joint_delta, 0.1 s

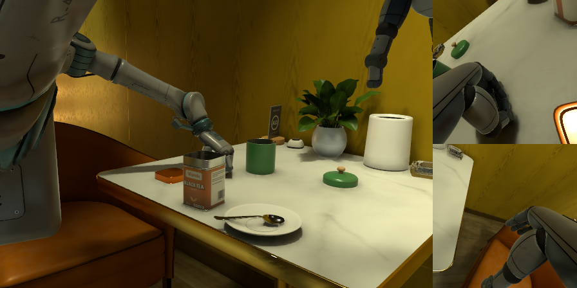R joints 157 62 49 113 67 91 -155, 513 -249 1047, 0 0 -100, 99 -15 0, 93, tips 15 -10 122, 21 103 119, 4 105 123, -13 105 119, -28 102 98. L joints 118 63 35 79 134 54 97, 561 362 745, -5 -1 -100, -62 79 3, 0, tips 18 -42 104, 20 -55 103, 7 -36 87, -8 -31 78, -18 -32 70. Torso joints 679. Camera 107 -544 1058, 44 88 -21, 90 -44 2

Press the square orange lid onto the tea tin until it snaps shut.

R499499500499501499500500t500500500 L496498501498502499499501t500499501i501503499m500500500r500500500l500500500
